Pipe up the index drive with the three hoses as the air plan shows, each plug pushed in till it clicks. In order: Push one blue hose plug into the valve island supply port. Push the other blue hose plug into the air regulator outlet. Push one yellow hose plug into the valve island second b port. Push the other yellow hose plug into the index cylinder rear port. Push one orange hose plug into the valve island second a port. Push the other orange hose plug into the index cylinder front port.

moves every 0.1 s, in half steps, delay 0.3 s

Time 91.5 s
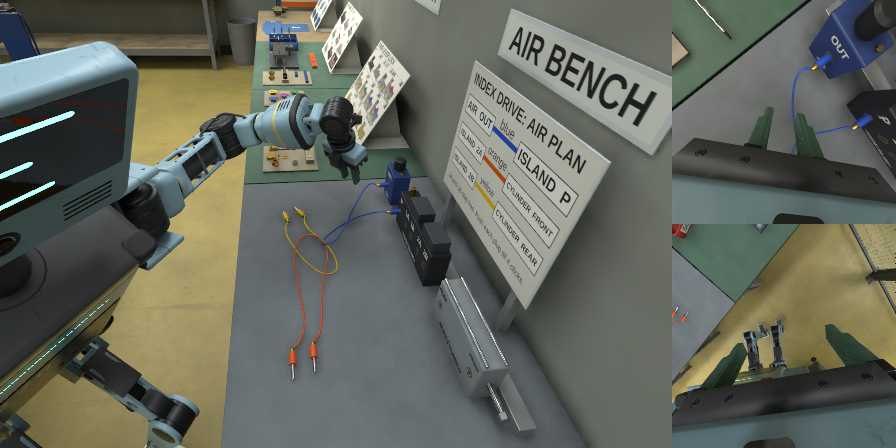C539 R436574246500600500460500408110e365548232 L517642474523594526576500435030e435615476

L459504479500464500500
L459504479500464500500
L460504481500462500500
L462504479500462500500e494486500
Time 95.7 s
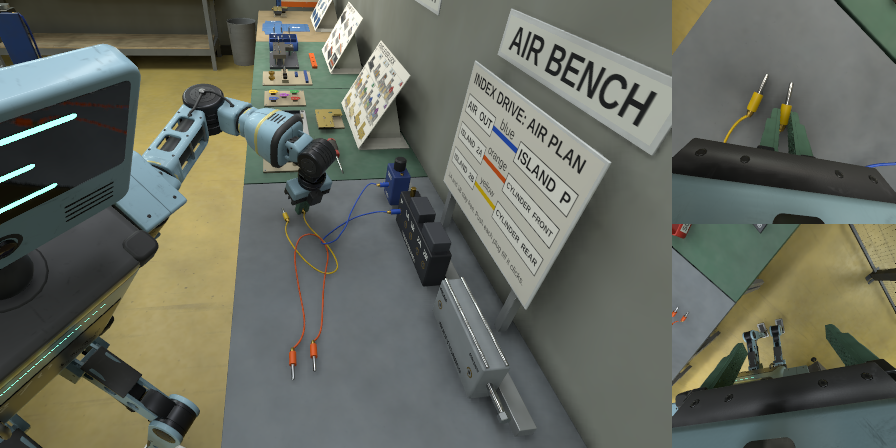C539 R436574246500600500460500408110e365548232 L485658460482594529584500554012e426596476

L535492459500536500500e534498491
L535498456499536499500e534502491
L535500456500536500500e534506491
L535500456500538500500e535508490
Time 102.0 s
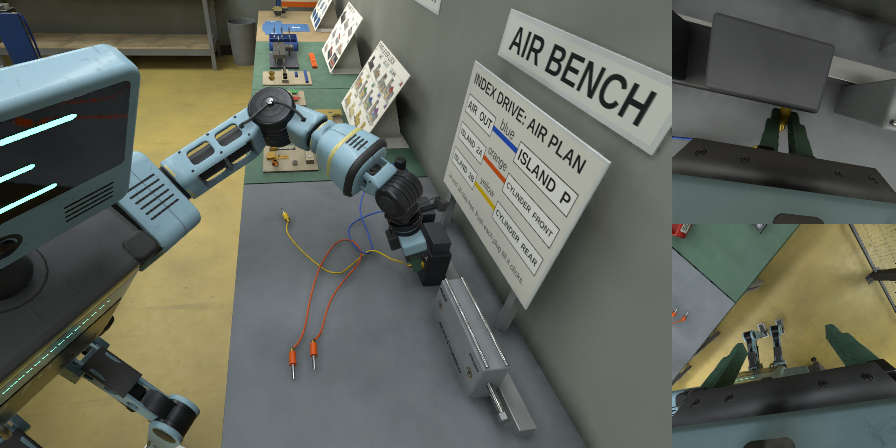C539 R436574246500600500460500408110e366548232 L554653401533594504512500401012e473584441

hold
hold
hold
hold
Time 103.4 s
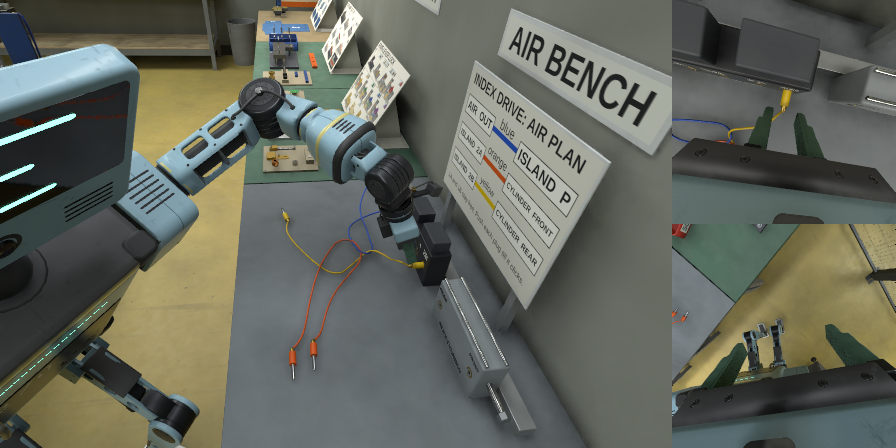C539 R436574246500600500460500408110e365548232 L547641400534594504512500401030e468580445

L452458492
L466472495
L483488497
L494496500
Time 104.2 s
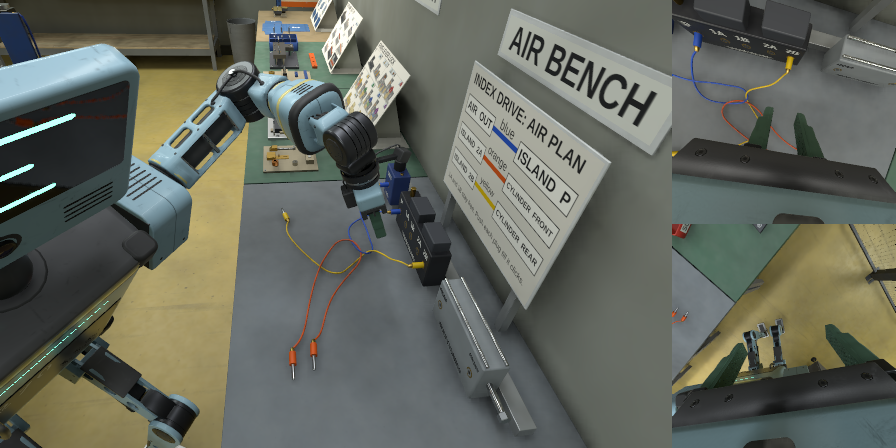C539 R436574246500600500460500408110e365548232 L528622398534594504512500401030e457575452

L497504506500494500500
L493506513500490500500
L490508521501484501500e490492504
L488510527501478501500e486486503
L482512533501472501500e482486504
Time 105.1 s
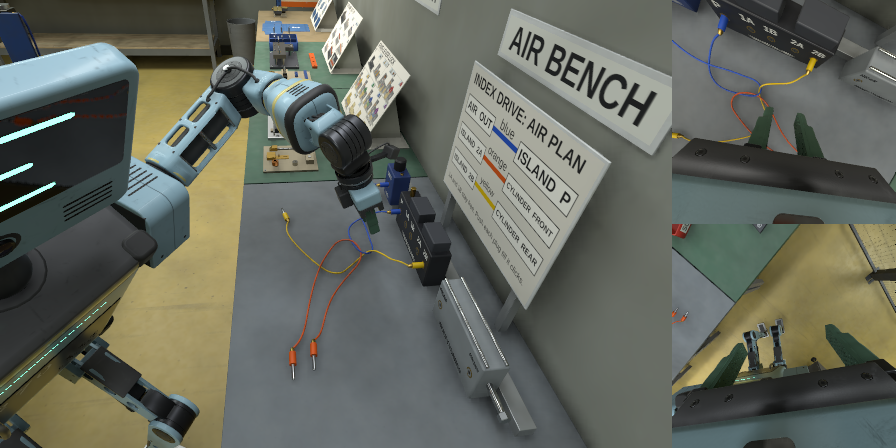C539 R436574246500600500460500408110e365548232 L525626405531594512533502406030e454574453

L460522564503450500500e465486513
L454524567501446499500e462488513
L448526567501444499500e459488513
L443526567501444499500e459492513
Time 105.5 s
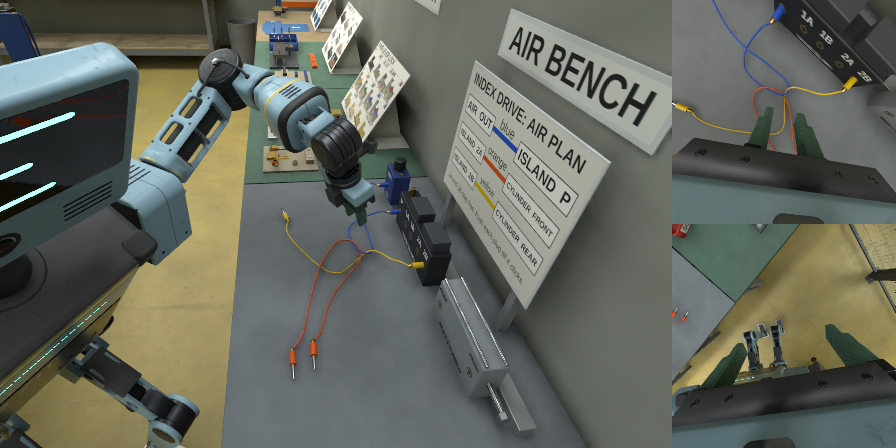C539 R436574246500600500460500408110e365548232 L518630418524594523562503422030e448571456

L441526566501444499500e458494515
L438528563501444499500e459496516
L435528557501444499500e459498516
L437528550500446497500e459502516
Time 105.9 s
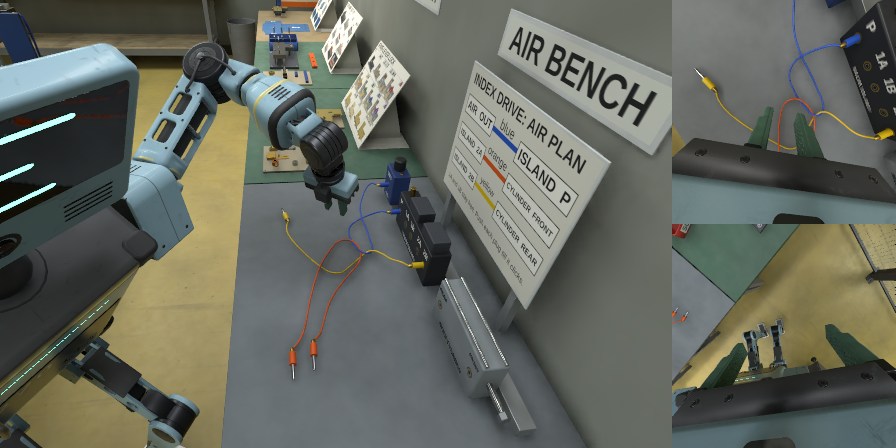C539 R436574246500600500460500408110e365548232 L506636432514594532589502454030e439569459

L437528544500450497500e459504513
L440528539500454500500e463506512
L444526532500458500500e469508512
L451524524500464500500e472508512
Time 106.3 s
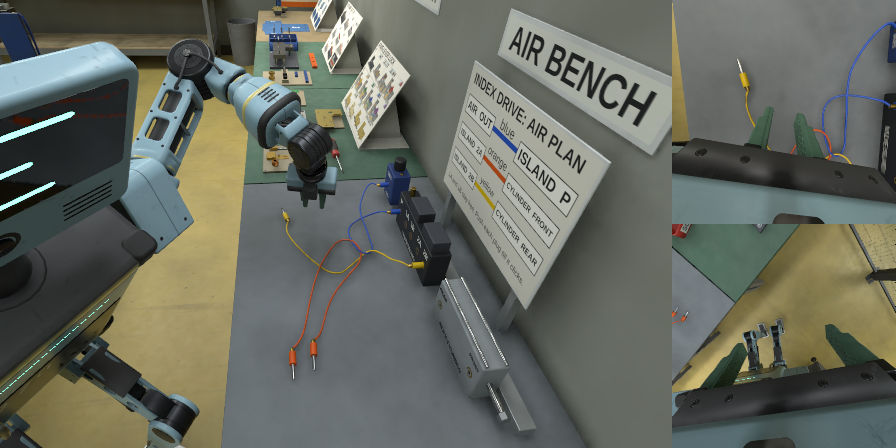C539 R436574246500600500460500408110e365548232 L492643444502594535600500494030e430568463

L458520517500470500500e477506509
L465516513500474500500e482506507
L473512510500480500500e486506506
L483508506500488500500e492504503
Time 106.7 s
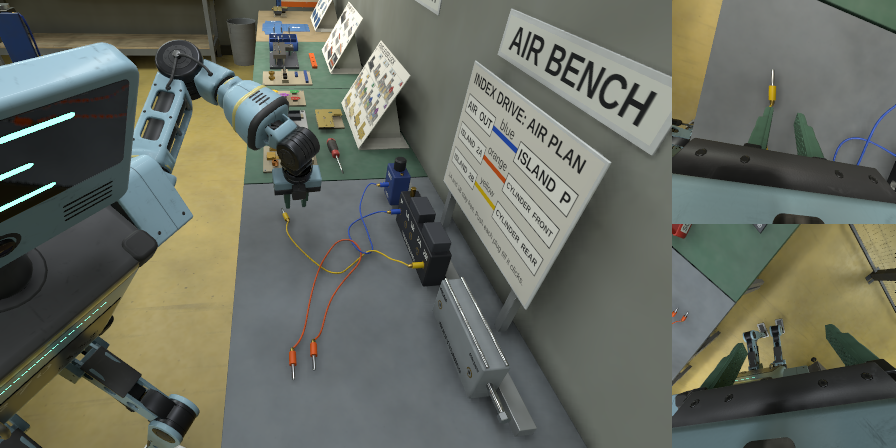C539 R436574246500600500460500408110e365548232 L481648451492594533597500524030e422570465

L492504503e493502501
hold
hold
hold
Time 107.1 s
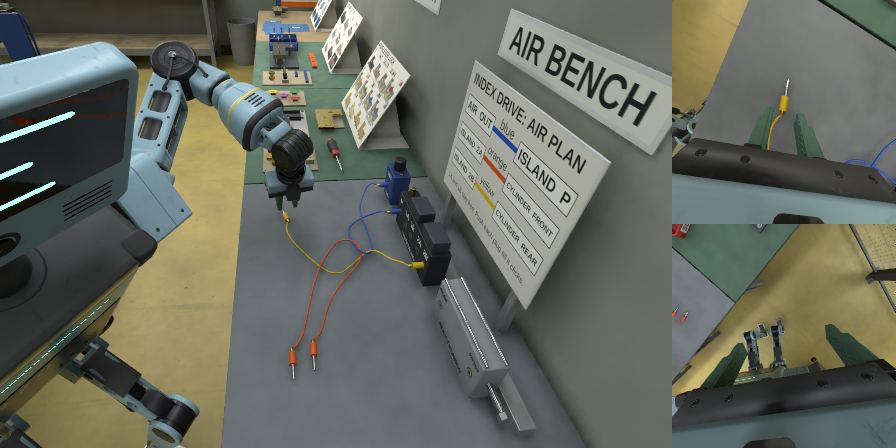C539 R436574246500600500460500408110e365548232 L475651453488594532593499536030e418571467

L497524509500498503500
L496548516
L497556514500498500500
L497550509500496500500
L499536504
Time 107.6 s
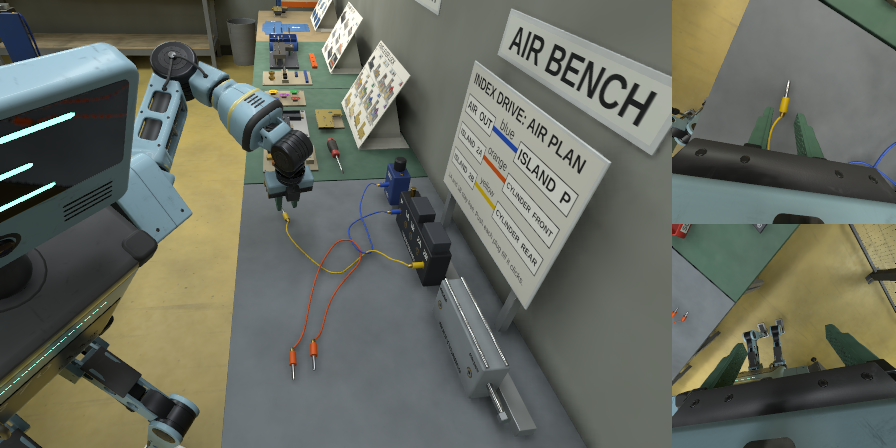C539 R436574246500600500460500408110e365548232 L475653453487594532593500537030e419571467

L501522501500498500500
L500510500
hold
hold
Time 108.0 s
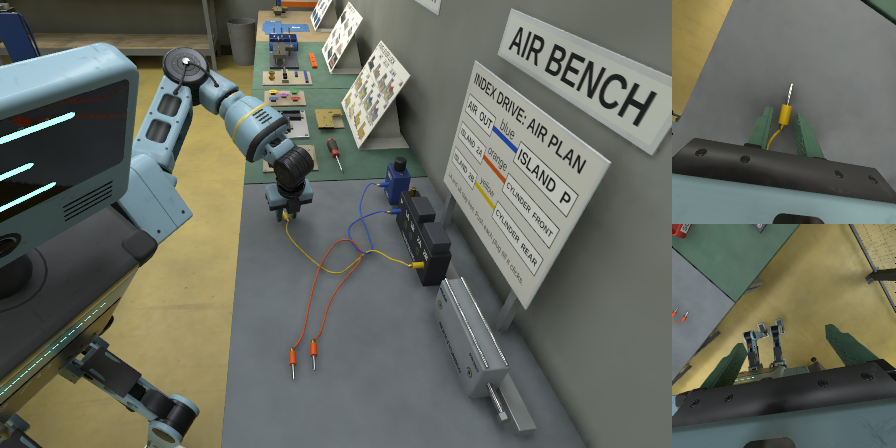C539 R436574246500600500460500408110e365548232 L475663456486594531592501539030e422574468

L499506499500500500469
hold
hold
hold
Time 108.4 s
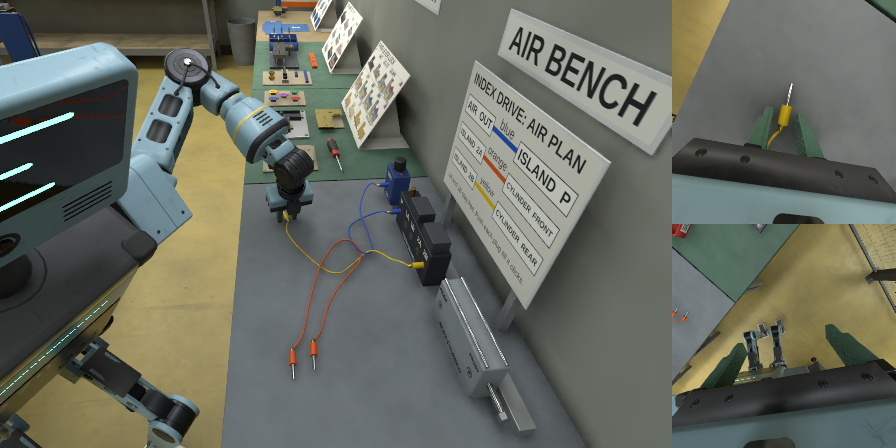C539 R436574246500600500460500408110e365548232 L475664456486594532592500540030e423575468

L497502500499502501500
L503486500499506501500
L508466500499512501500
L517440497500520500500
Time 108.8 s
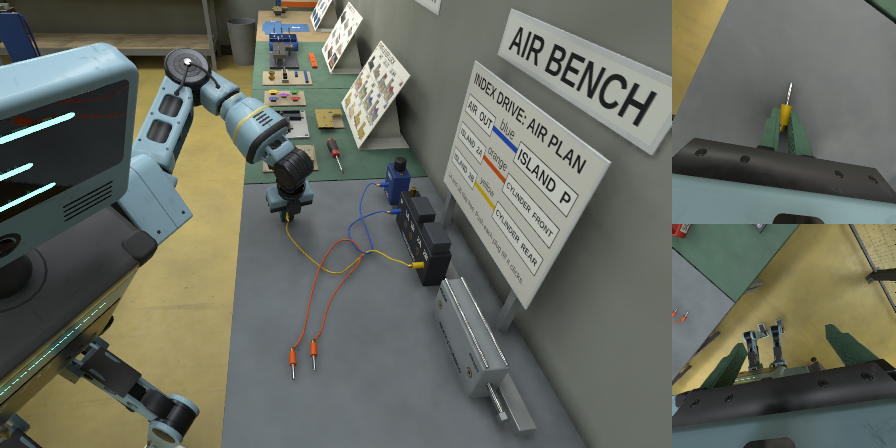C539 R436574246500600500460500408110e365548232 L475664456487594532592500540012e423575468

L525428488500526500500e484490496
L536440469500532500500e507504501
L546462450500536500500
L549484436499536501500
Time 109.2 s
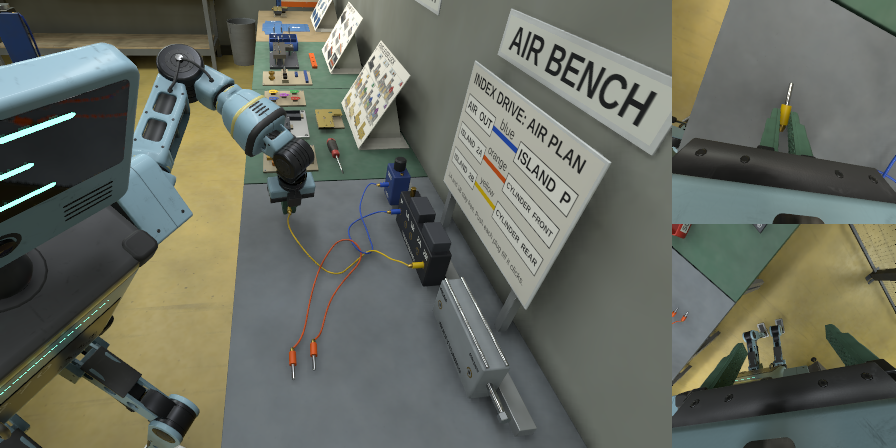C539 R436574246500600500460500408110e365548232 L477655455490594533596500528012e420572467

L550496429499536501500
L550500429500538500500
L549502430499538499500
L547502429499538499500
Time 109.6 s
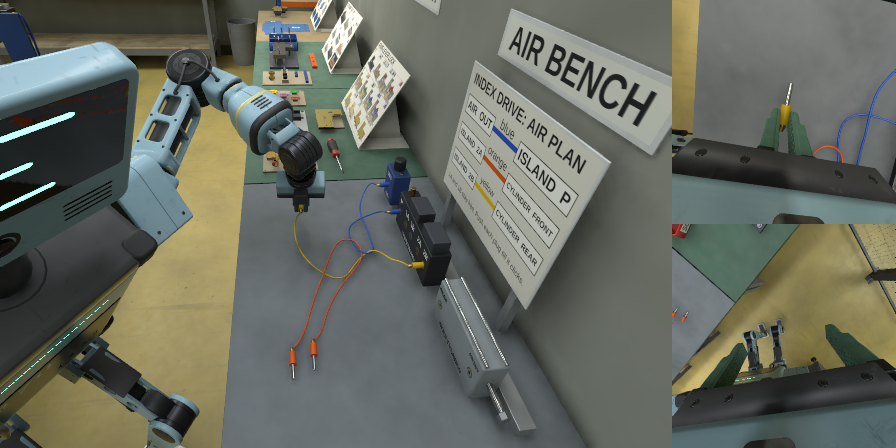C539 R436574246500600500460500408110e365548232 L487647444498594534600501502012e426575468

L549502427500538500500e568526482
L550500429500536500500e562500468
L550500429499536499500e552478459
L549498427499538499500
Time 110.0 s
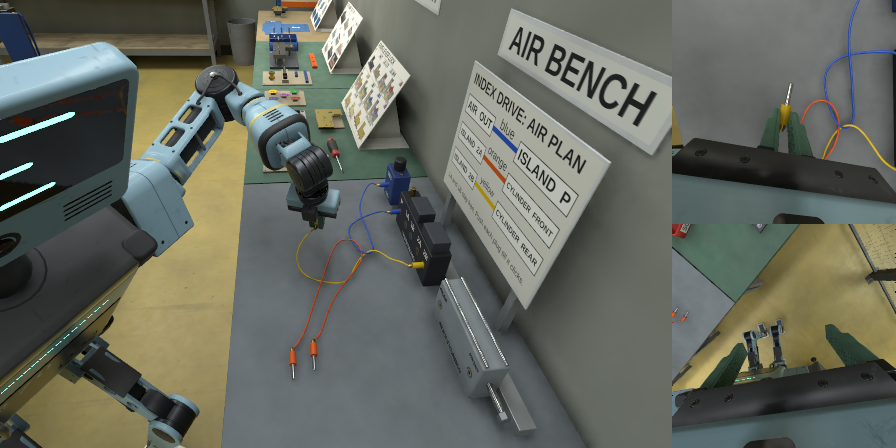C539 R436574246500600500460500408110e365548232 L498647428509594533596501473012e441582467

L549498427499538499500
L550500426497538500500
L550500426497540500500
L550498426499540499500
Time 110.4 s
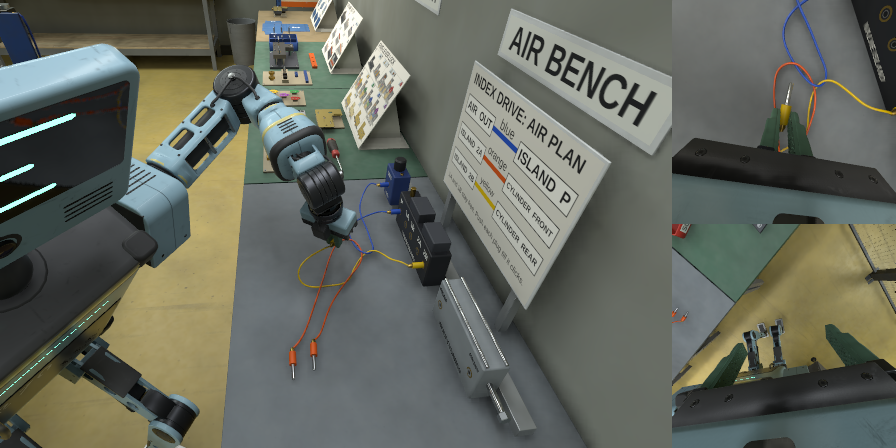C539 R436574246500600500460500408110e365548232 L508647412517594530585501448012e453579458

L550498426499538499500
L549500425499538499500
L547500426499538499500
L549498427499538499500
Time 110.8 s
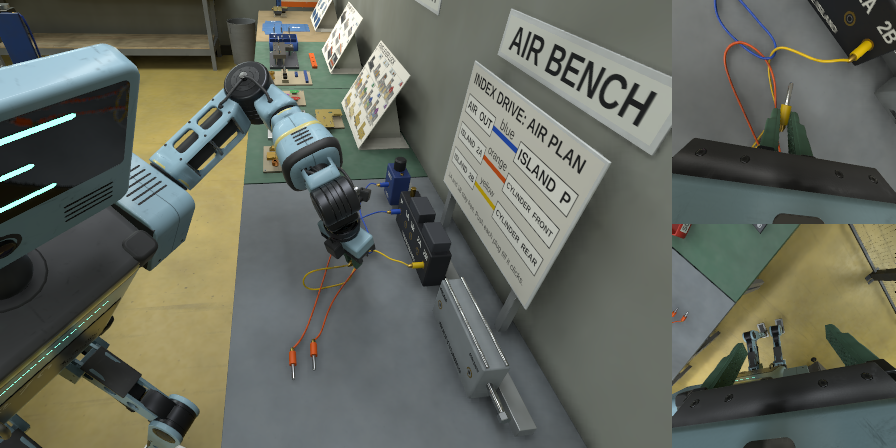C539 R436574246500600500460500408110e365548232 L519647396525594523566501425012e463573445

L552498427499538499500
L555504433499538499500e536516454
L559512443500538500500e538534467
L560520464500534500500e534538477
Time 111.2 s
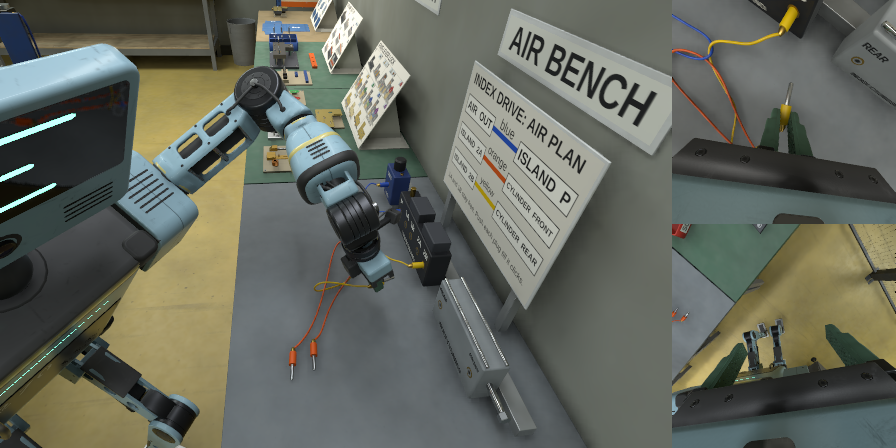C539 R436574246500600500460500408110e365548232 L530647380530594515542501409012e470572434

L555522484499526499500
L541518495500516497500
L527514501
hold
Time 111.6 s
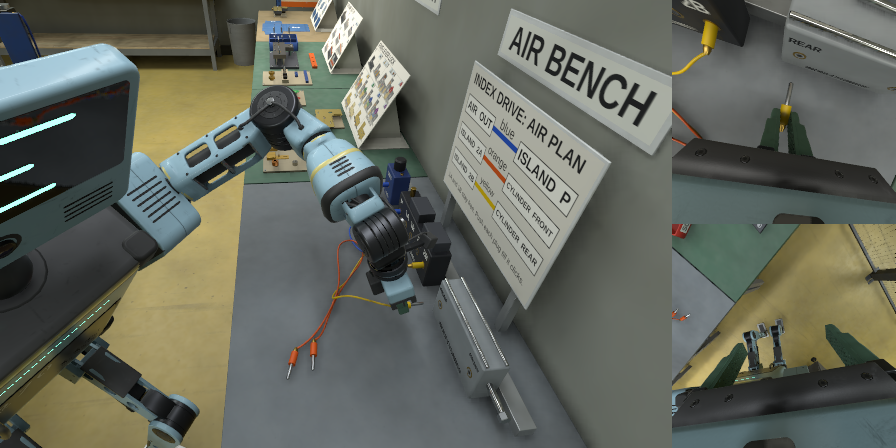C539 R436574246500600500460500408110e365548232 L542651369533594506517501402012e478577425

hold
hold
hold
L501500507
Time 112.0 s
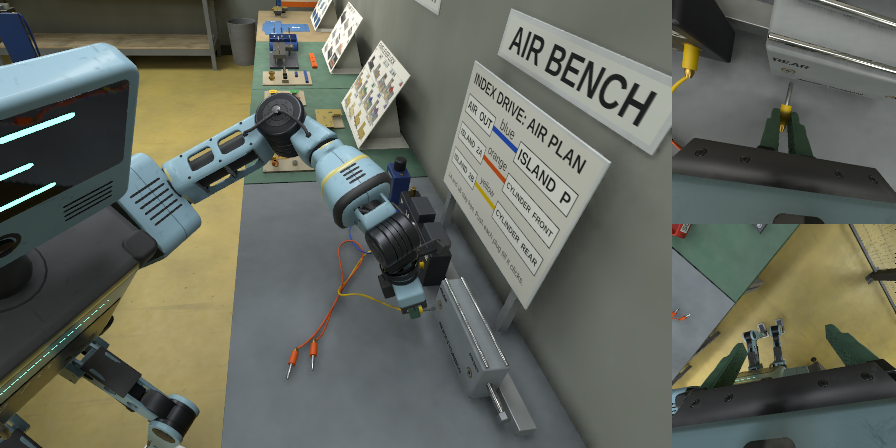C539 R436574246500600500460500408110e365548232 L547653369534594505513501401012e481580423

L504500513
L509498511
L513498507
L513500504
L514500503
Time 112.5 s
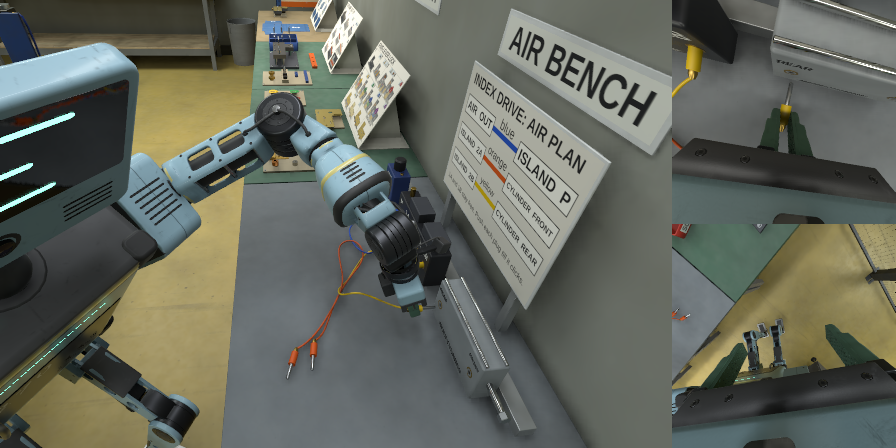C539 R436574246500600500460500408110e365548232 L547653370534594505513500401012e480580424

L516500501
L516500501
L518502504
L521500504
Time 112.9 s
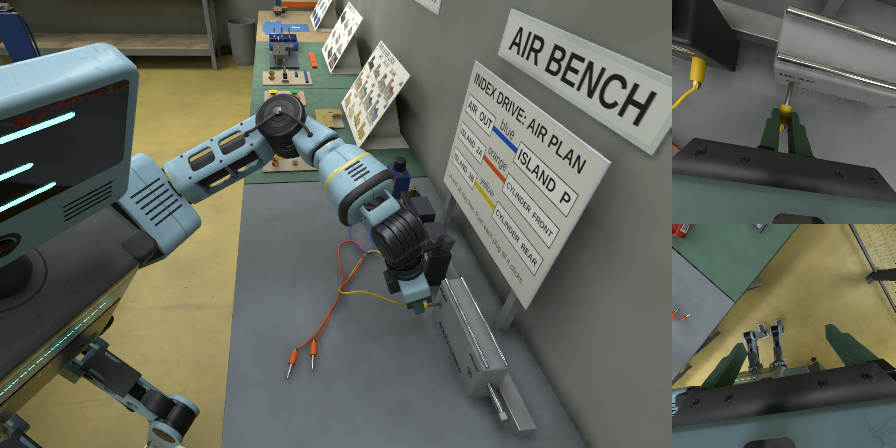C539 R436574246500600500460500408110e365548232 L550653372534594505513501401012e481581424

L524502504
L528502505500500497500
L527502507
L533502507
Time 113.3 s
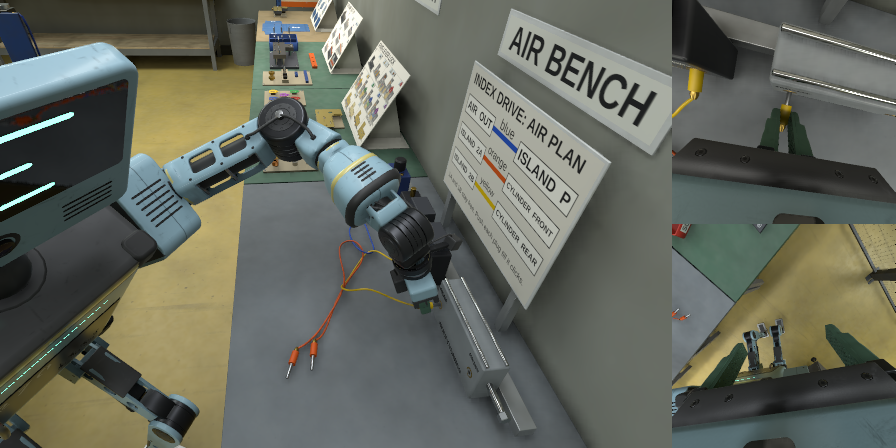C539 R436574246500600500460500408110e365548232 L553653372533594505512500401012e482582422

L530502507
L523500505
hold
hold
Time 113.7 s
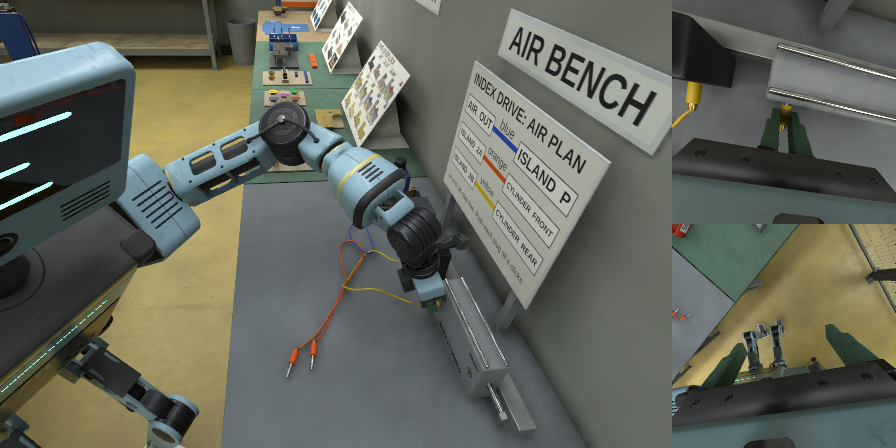C539 R435574246500600500460500408110e365548232 L557653372533594504512500401012e483584420

L516500504
L509500503
L503500503
L499500501
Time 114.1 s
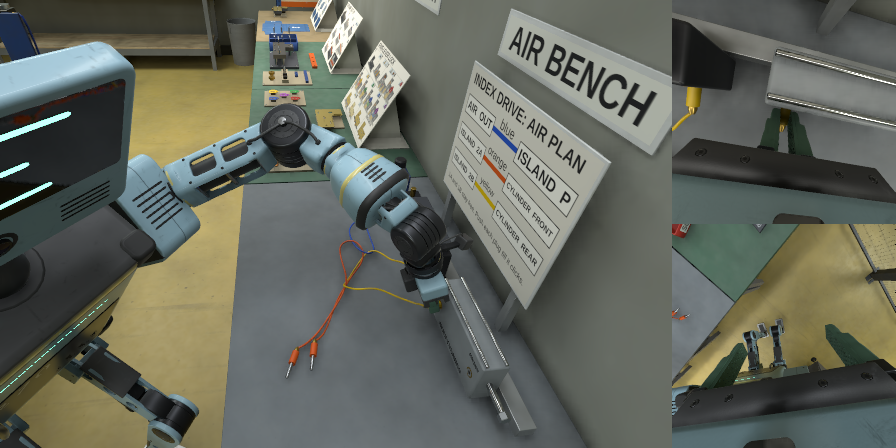C539 R435574246500600500460500408110e365548232 L557653372532595504512500401012e484584420

L499500501
hold
hold
L499500501500498500519
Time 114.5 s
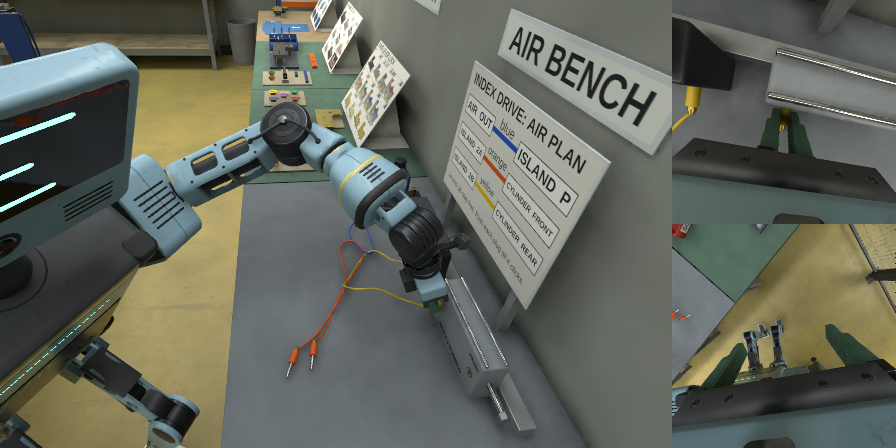C539 R436574246500600500460500408110e365548232 L557653372534594504512500401012e483583421

hold
hold
hold
hold
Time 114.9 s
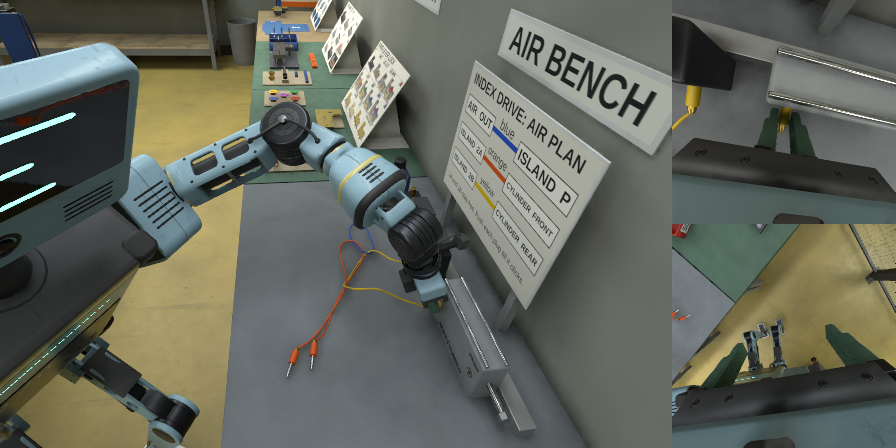C539 R436574246500600500460500408110e365548232 L557653372534594504513500401023e483583421

hold
L490482499
L480462497
L470442496
L460432495
L446424492
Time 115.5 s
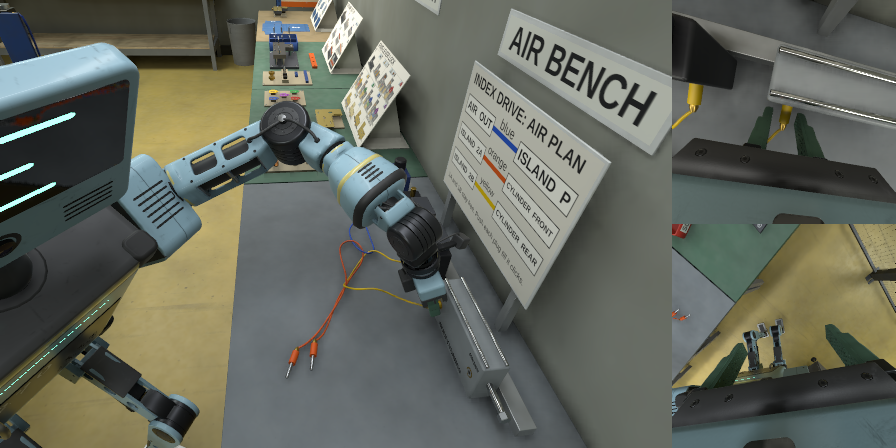C539 R436574246500600500460500408110e365548232 L556652372534594505513500401031e482582421

L436424491
L435432489
L438442489
L452458492
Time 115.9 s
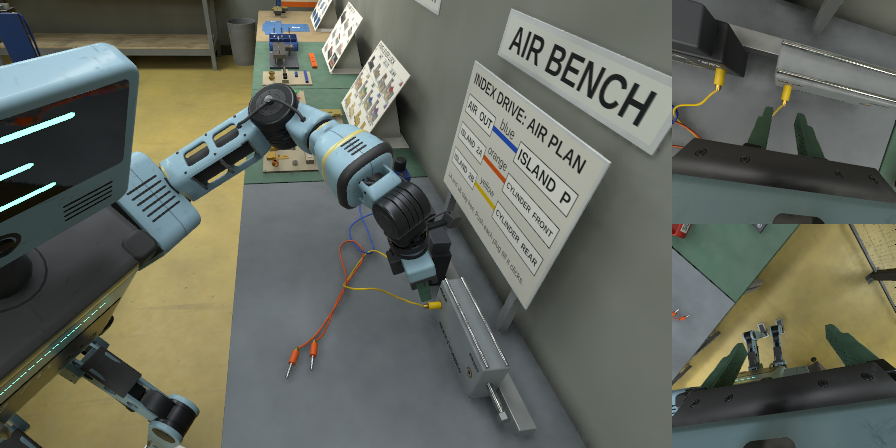C539 R436574246500600500460500408110e365548232 L548637371535594505513500401031e477575425

L466472495
L483486497
hold
hold
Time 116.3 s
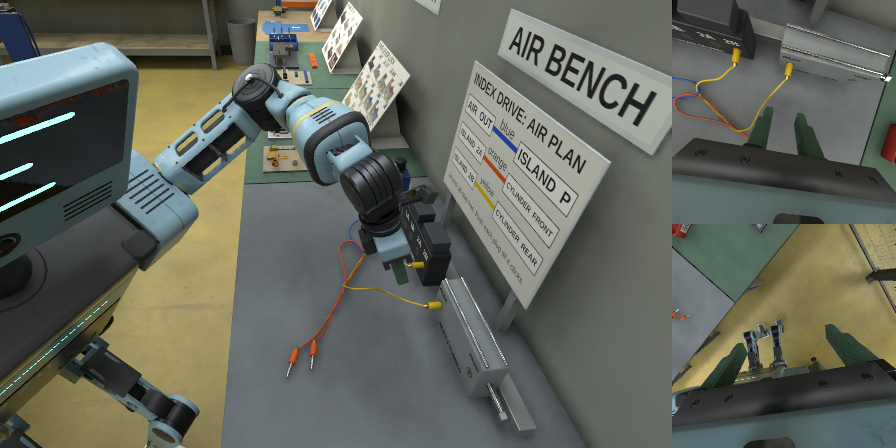C539 R436574246500600500460500408110e365548232 L535624369535594505513500401031e471569430

hold
hold
L500500503
L500498508
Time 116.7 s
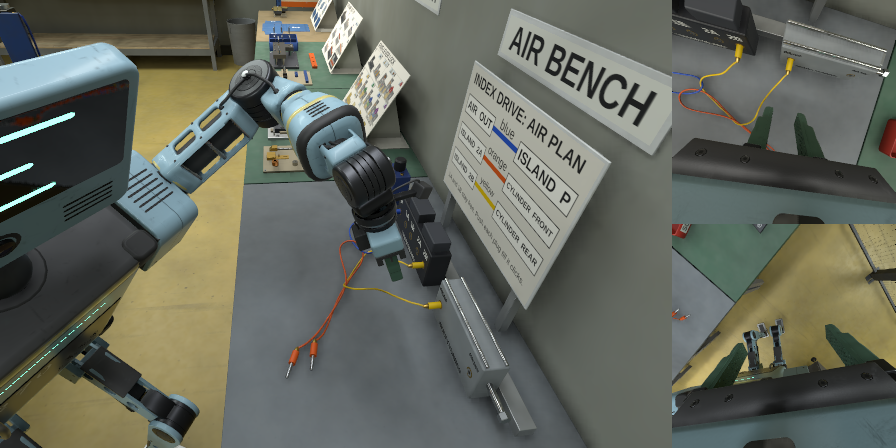C539 R436574246500600500460500408110e365548232 L532623369534594505513500401031e470568430

L500496517
L499496524
L499494533500498500500
L498492540500498503500e482498524
L496492547e479496527
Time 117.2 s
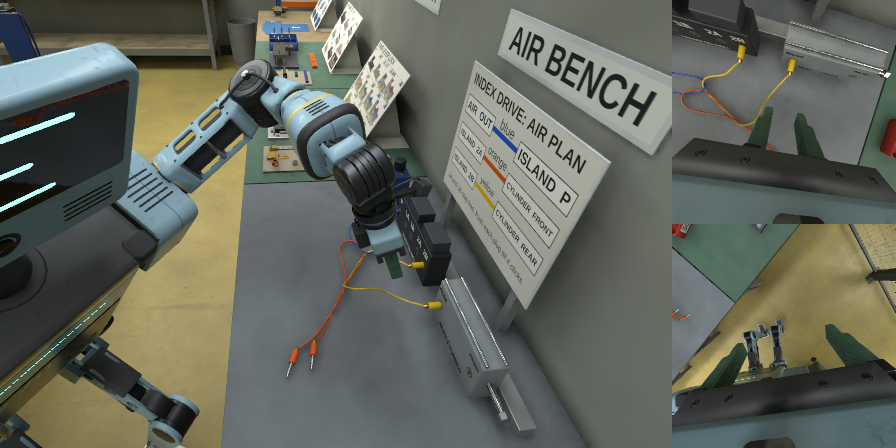C539 R436574246500600500460500408110e365548232 L532622371534594505513500401031e469568431

L495492554500498503500e476500533
L492494559499498504500e473506538
L488498561497498506500e471508541
L486500562497498506500e471512544
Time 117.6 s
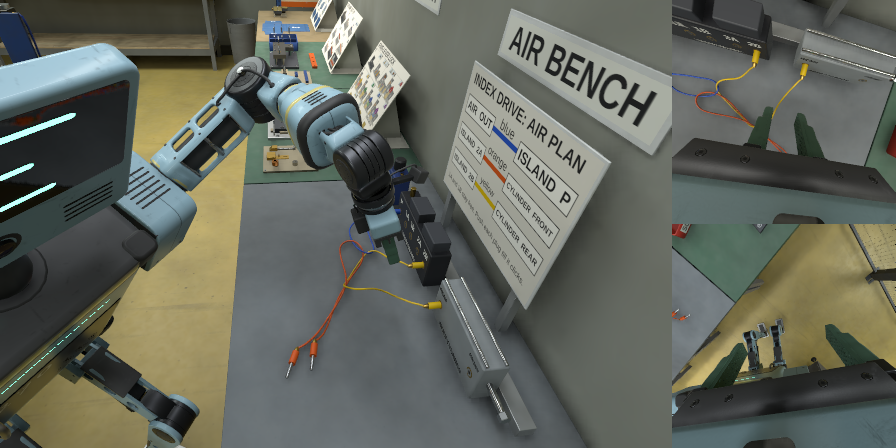C539 R436574246500600500460500408110e365548232 L532621379533594505514501401031e465568437

L482504564496500507500e468516547
L478510562493502507500e467520548
L475514560492504509500e467526548
L472520554490506510500e468532547
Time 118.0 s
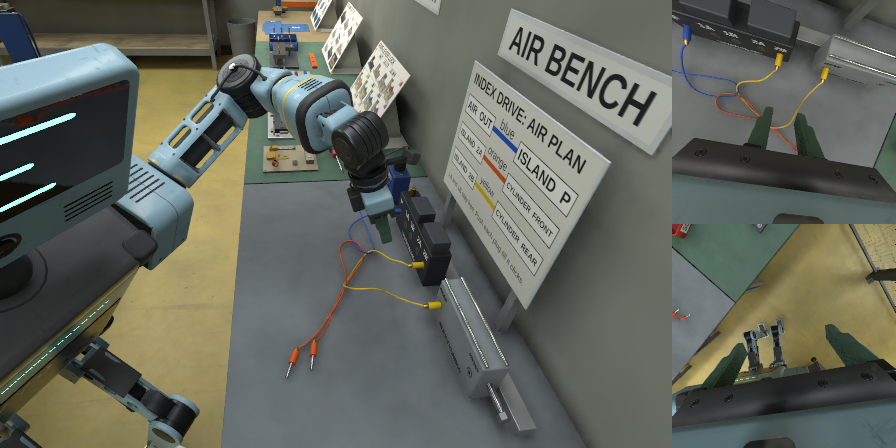C539 R436574246500600500460500408110e365548232 L530620393530595504515499401031e459570446

L468526547489508511500e471538544
L466530537487510513500e472544543
L465536527486512511500e478552540
L465540516483516511500e481556537
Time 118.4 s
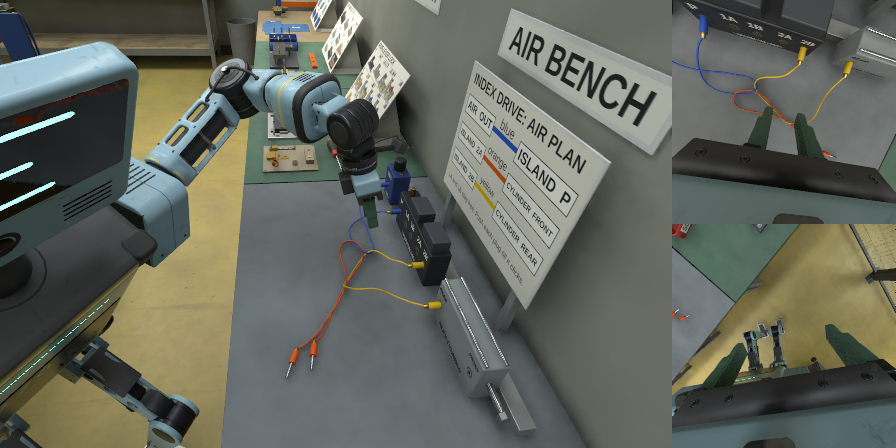C539 R436574246500600500460500408110e365548232 L524623406524597497513493401031e452576457

L466540506482520510500e483556531
L469540495483524509500e489558526
L474540486483526506500
L480538478486526503500e503562514
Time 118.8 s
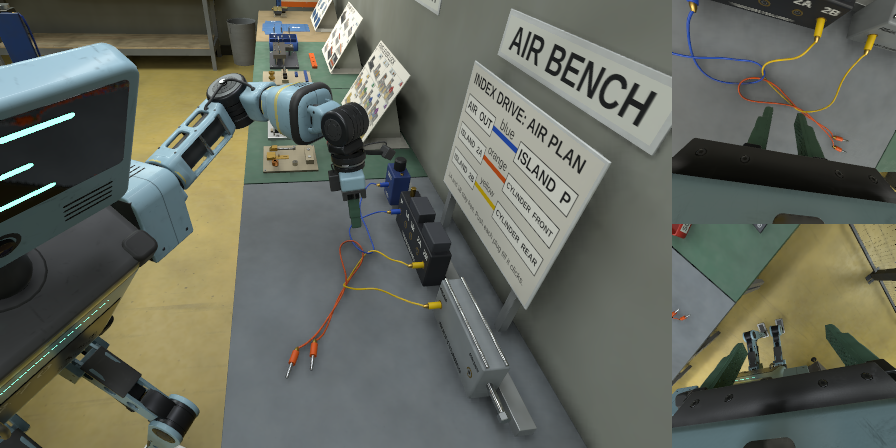C539 R436574246500600500460500408110e365548232 L517630412515597483504483402031e447587466

L484536470487528499500e510562507
L488532463487530496500e516562501
L491528455490532493500e524558496
L494524446491532492500e528554488
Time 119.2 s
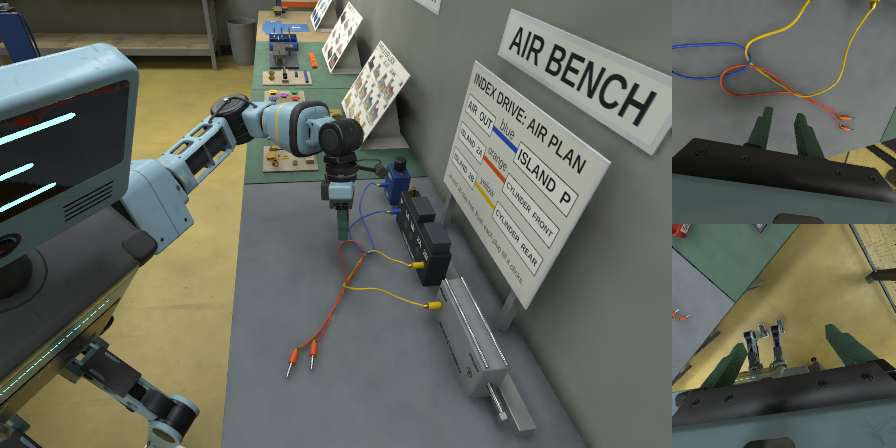C539 R436574246500600500460500408110e365548232 L511639410507595469486470405031e446601470

L492520439491534492500e534550483
L491516435493536490500e538542478
L491510432494538489500e541532473
L491502429496538487500e542532468
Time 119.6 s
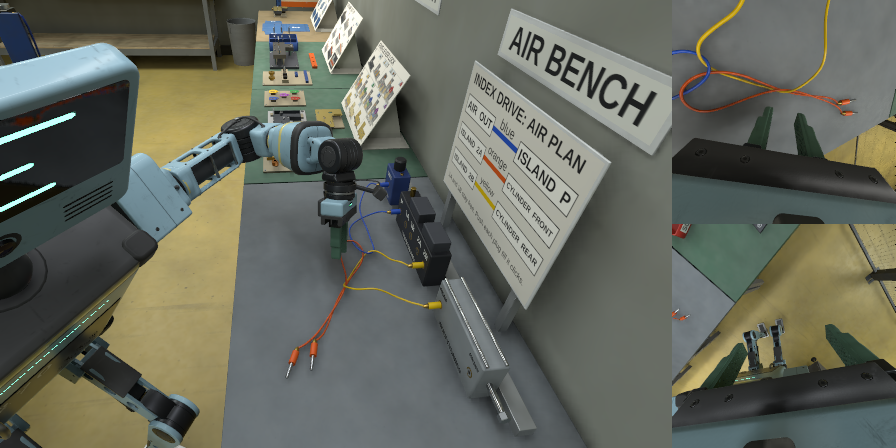C539 R436574246500600500460500408110e365548232 L509645400503592461463464414031e450614470

L489498431497538486500e544524464
L488498432498538484500e541512467
L487494434498536484500e541506464
L487490436500534486500e541506461
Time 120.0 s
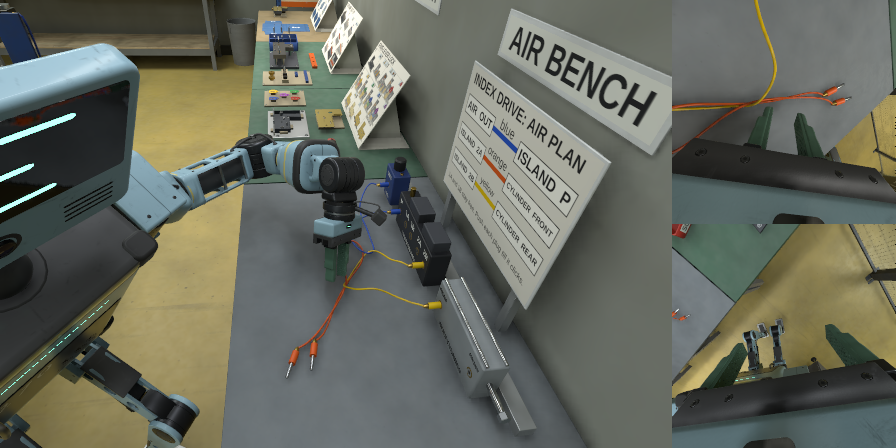C539 R436574246500600500460500408110e365548232 L507647386498590457438465430031e459622464

L485490441501534484500e538498461
L485490446503532483500e534490466
L484488451504530484500e531488469
L485488455504528484500e528488469
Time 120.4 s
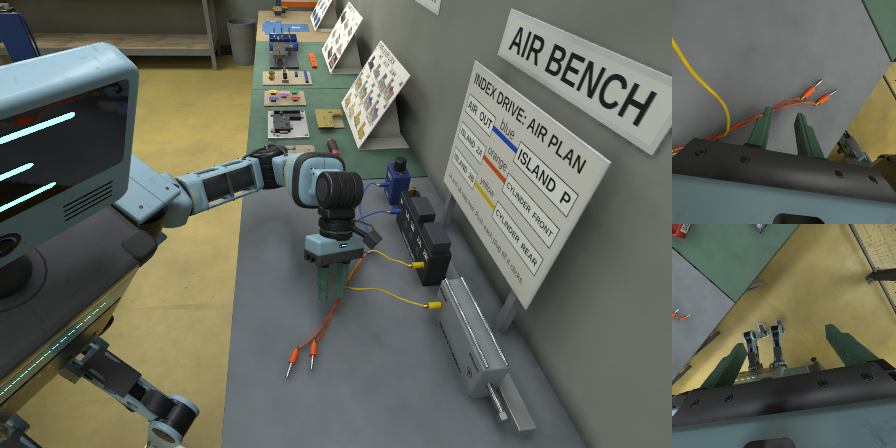C539 R436574246500600500460500408110e365548232 L505646371496590457418473450031e468624456

L488486461503526486500e525484469
L487488465504524487500e522484472
L487490470506520489500e520484474
L490492476504516490500e515484479
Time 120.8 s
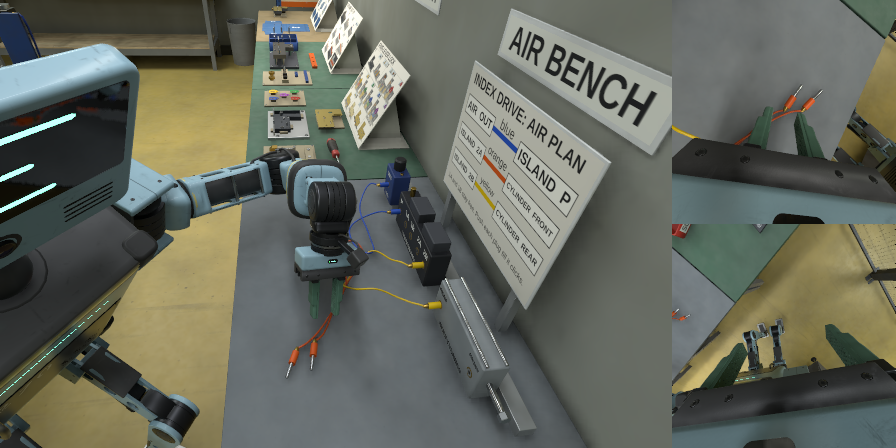C539 R436574246500600500460500408110e365548232 L501644360498592460406485470031e475622448

L491494480504514490500e511488486
L493494485503512491500e510490484
L494494489503510494500e507492490
L497496492501506496500e504492493
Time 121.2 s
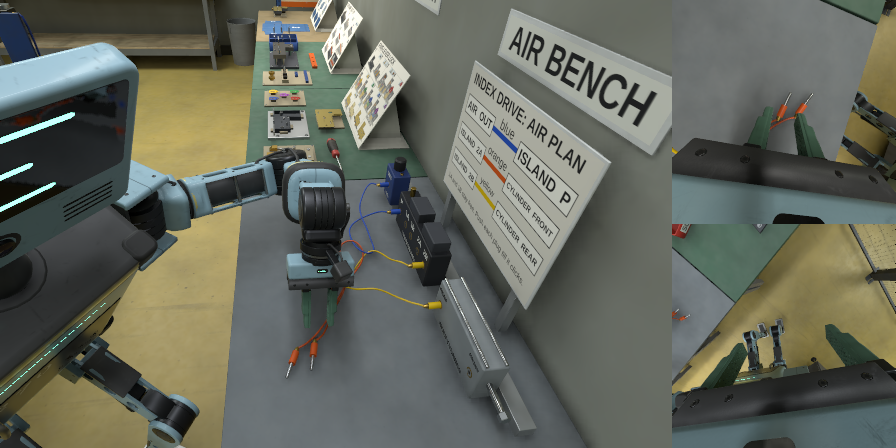C539 R436574246500600500460500408110e365548232 L499642354500593464401495485031e479618443

hold
hold
hold
hold
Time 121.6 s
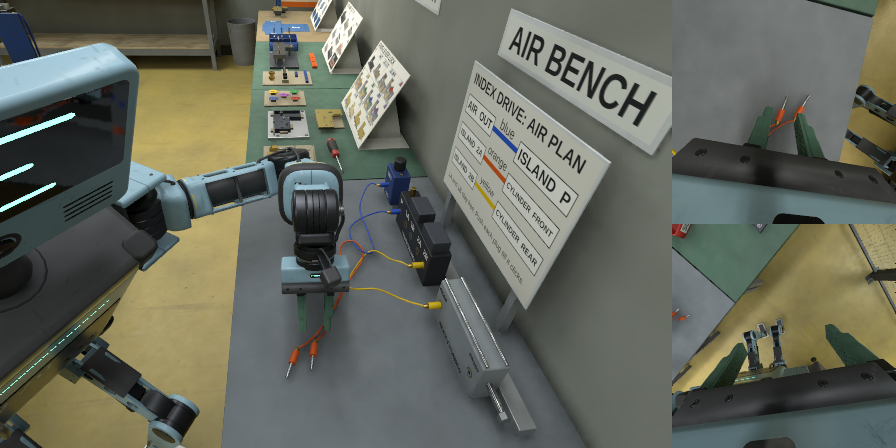C539 R436574246500600500460500408110e365548232 L498641351503594466400500492031e481616440

L499520501
L499538501501502501500
L500536500
L500526500
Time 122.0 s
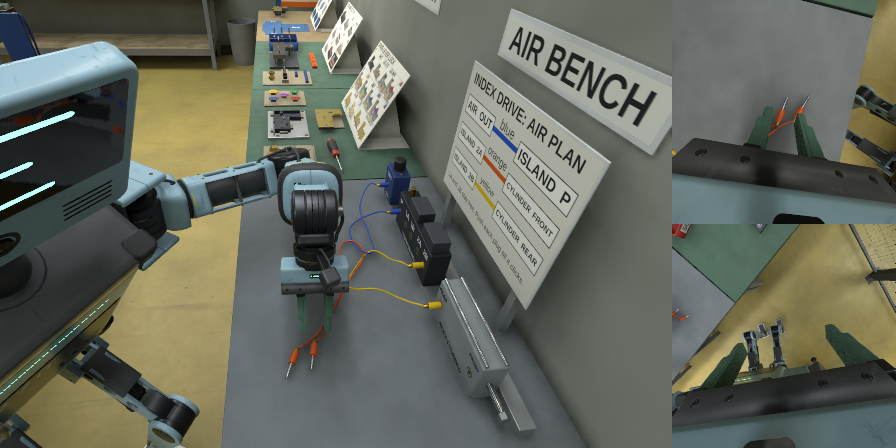C539 R436574246500600500460500408110e365548232 L498641351503594466400500492031e481616440

L499524501
L499522501
L500512500
L500504500
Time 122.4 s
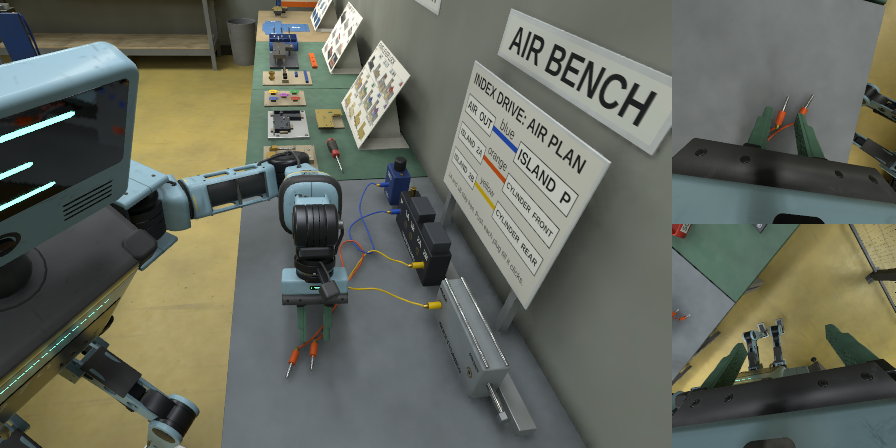C539 R436574246500600500460500408110e365548232 L498648351502594466400500493031e480619441

hold
hold
L499522499500508500500
L497542497500516500500
L497542497500518500500
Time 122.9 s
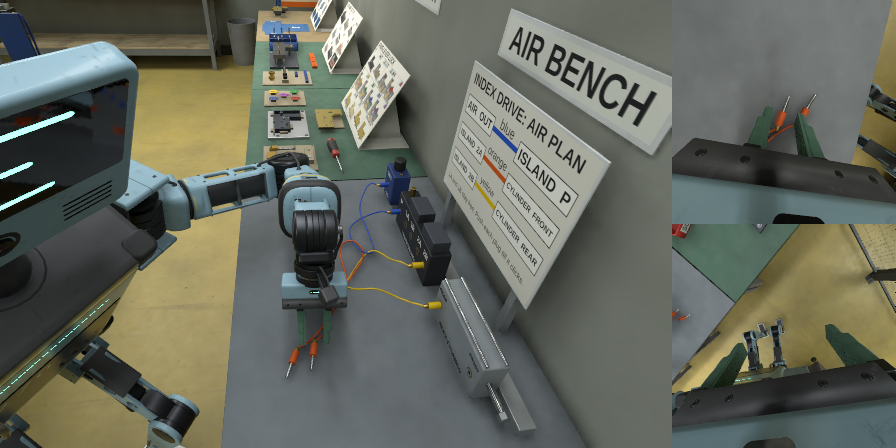C539 R436574246500600500460500408110e365548232 L497651351502594466400500493031e480620442

L499530499499516499500
L499526499
L499524501500502500500
L500518508
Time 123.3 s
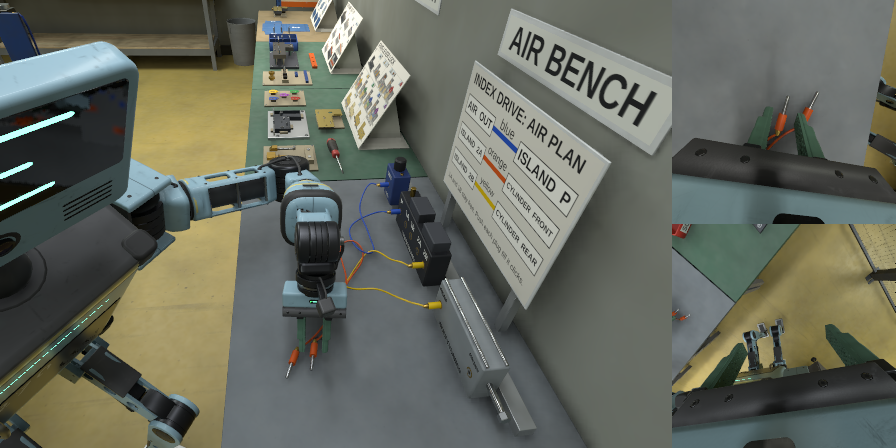C539 R436574246500600500460500408110e365548232 L497657351499594466400500502031e480623442

L502510516
L502504518
L500502517
L499504510
